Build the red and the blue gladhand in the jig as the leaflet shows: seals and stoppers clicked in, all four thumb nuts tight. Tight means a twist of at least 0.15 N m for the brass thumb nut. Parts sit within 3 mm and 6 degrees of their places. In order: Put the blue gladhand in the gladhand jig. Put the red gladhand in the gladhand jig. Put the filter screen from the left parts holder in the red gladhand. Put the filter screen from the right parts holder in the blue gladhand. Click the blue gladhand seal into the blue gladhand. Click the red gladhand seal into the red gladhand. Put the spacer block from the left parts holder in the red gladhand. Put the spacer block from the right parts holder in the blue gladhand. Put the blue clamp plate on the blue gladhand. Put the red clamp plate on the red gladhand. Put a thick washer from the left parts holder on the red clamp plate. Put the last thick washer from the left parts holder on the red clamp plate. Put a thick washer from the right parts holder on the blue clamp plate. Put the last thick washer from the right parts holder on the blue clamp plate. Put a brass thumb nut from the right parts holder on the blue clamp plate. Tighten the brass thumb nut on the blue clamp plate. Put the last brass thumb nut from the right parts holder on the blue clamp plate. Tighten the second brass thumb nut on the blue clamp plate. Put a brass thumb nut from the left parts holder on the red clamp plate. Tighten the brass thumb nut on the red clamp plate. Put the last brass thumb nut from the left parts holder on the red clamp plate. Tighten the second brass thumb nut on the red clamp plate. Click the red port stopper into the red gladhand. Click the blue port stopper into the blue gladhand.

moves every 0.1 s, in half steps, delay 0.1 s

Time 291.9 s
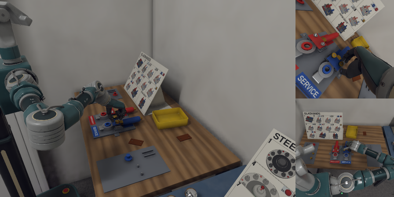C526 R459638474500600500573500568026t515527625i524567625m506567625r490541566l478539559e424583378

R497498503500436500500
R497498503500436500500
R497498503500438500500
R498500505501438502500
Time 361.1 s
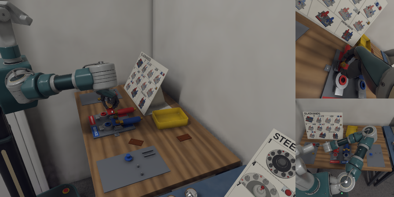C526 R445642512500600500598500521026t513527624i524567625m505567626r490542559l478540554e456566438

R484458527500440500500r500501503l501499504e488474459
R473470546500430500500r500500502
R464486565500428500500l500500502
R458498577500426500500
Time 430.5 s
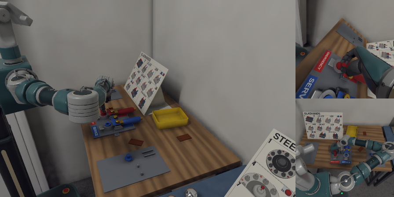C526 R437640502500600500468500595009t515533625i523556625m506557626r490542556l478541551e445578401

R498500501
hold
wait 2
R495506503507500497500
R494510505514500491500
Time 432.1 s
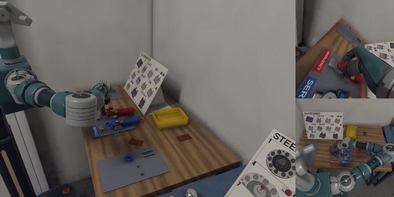C526 R436643503504600507468495595010t515532625i524556625m506557626r490542556l478541551e444580399

R498500501t500500501i500499500m500499500
R498498501t500499500i500501500m500501500
R499492498t500499500i499502500m500502500
R502468490t500498499i500502500m500503500
R508448479500500500500t500497499i500502499m500503499
R523452450498500501500t500494499i500508499m500508499r500500503l500500502
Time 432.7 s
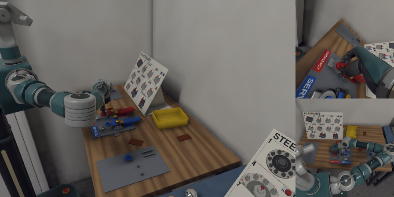C526 R437638501504600507468495595015t515530624i524559625m506561626r490542556l478541551e442579396

R536474420t500496500i500508500m500507500r500499504l500499503
R545492402496500502500t500498500r500498507l501497504
R546500399m500501500l501498505
R545504402496500502500r500500504l500500503
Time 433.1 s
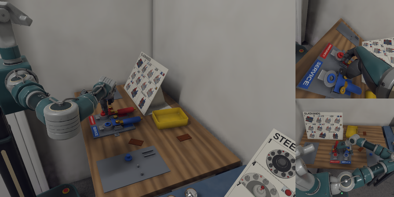C526 R445635486503600506468496595026t515526624i524567625m506567626r490541562l479539555e433581386

R547504401r500500502l500500503
R546504399496500502500r500500502
R546504399496500502500
R547504401r500500502l500500501
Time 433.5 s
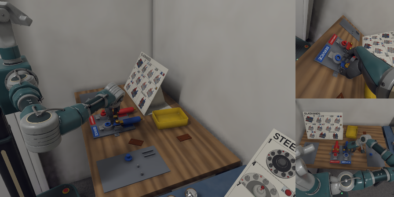C526 R455636466502600504468497595026t515526624i524567625m506567625r490541565l478539558e421583376

R547504401496500502500e466512483
R547504401e473514488
R546502399496500502500
R546502399
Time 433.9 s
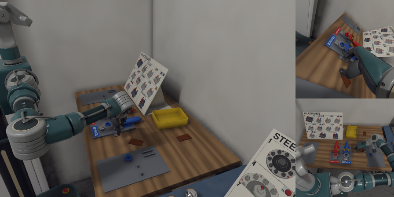C526 R464637445501600503468497595026t515526624i524567625m506567625r490541566l478539559e414586371

R547506401496500500500
R545514407496500500500
R540522415
R526534442496500502500
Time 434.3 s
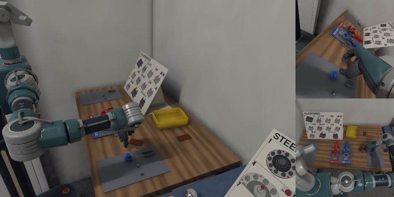C526 R474639426501600502469498595026t515526624i524567625m506567625r490541566l478539559e412586370

R512542473
R502530495
hold
hold
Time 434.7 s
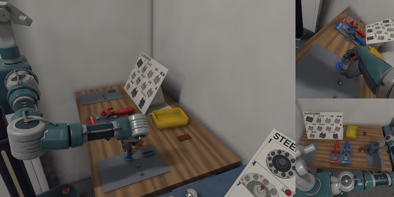C526 R477645420500600501468499595026t515526624i524567625m506567625r490541566l478539559e414585371

hold
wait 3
R496518502
R496534502
R498530501
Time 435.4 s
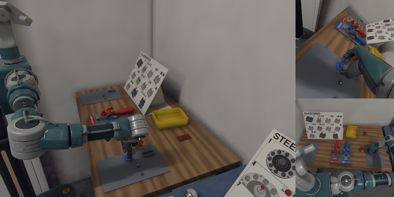C526 R477648420500600500469500595026t515526624i524567625m506567625r490541566l478539559e414585371

R498510501
hold
hold
hold
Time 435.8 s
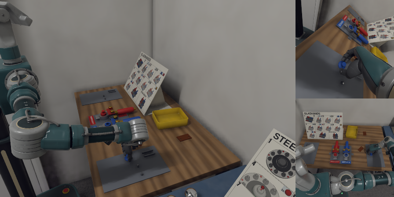C526 R477650420500600500469500595026t515526624i524567625m506567625r490541566l478539559e414585372

Rt500504500i500496500m500495500
hold
Rt500504500i500495500m500495500
Rt500504500i500495500m500495500
Ri500495500m500495500
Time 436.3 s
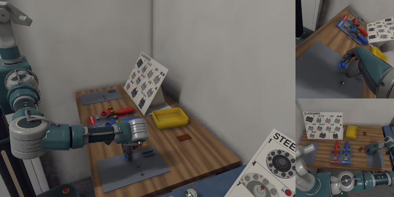C526 R477650420500600500469500595018t515530624i524563625m506562625r490541566l478539559e414585372

Rt500504500i500495500m500495500
R497486503t500499500i500495500m500494500
R493460508i500495500m500499499
R482442528t500505498i499499499m500498498r500500499
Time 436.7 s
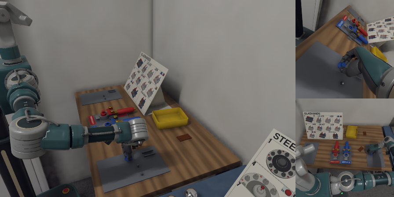C526 R477649420500600500469500595012t515531625i524557626m506558626r490541566l478539559e414585372

R468440554t501513497i499498499m500497498r500500497l501500498e489506496
R455454580t501516496i499497498m500495498e495508498
R450470591t501514496i499495498r500500497l501501497
R448480597i499493497m499493497r500500497
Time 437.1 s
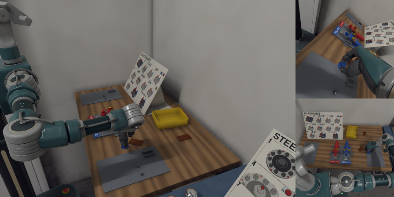C526 R472639429500600500469500595010t515533624i524557626m506558625r490541564l479539558e412586370

R448484597t501514496m499492497l501500498
R446484598r499500497l500500498
R448484597l500500498
R448484597r500500497l500500498
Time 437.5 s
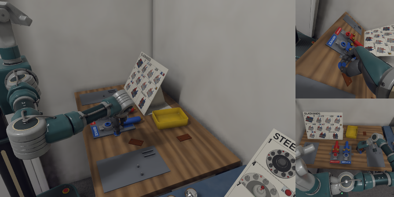C526 R462636449500600500469500595009t515533624i524556625m506557626r490540561l479540555e415585372

R447484595
R448492592r500501497l500501498
R452510586
R462528566
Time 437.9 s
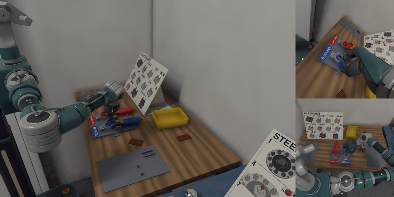C526 R452633468500600500468500595009t515534624i524556625m506557626r490541558l479540553e422583377

R477540537
R491536513r500501499l500501499
R495520503
hold
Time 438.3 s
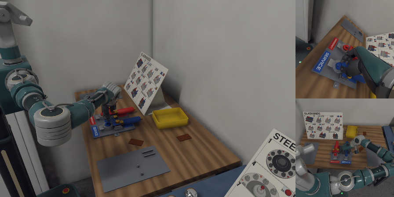C526 R447640477499600500469500595009t515534624i524556625m506557626r490541557l478541551e428583381

hold
hold
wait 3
R496506500506498499500
R496510500511498499500
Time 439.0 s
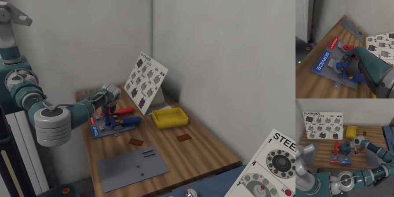C526 R447640477500600501468499595009t515534624i524556625m506557626r490542556l478542551e428583381

R496514500511500499500
R498510501
R498510501
R498506501
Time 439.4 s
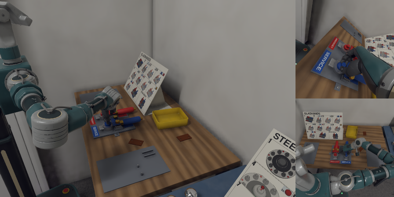C526 R447643477500600506468494595009t515534624i524556625m506557626r490542556l478542551e426583379

R496504502
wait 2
Rt500507498i499497499m500496498
R498500501t500501500i500501500m500499500
R498496501t500499500m500501500
R496490502t500499500i500501500m500502500
R495464503498500501500t500498500i500502500m500502500
